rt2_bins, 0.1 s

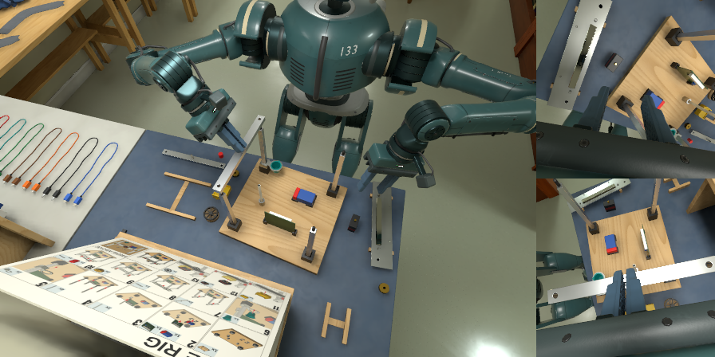R 419 -122 274, 6 57 -82, 100 -10 0, 4. L 383 196 182, 22 -22 -95, 32 -90 29, 43. Base. Camera 775 105 805, -47 -22 -86, -32 94 -6

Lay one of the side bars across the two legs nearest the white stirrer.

0 128 127 127 128 128 128 254 128 128 128 128 128 128 154 128 128 128
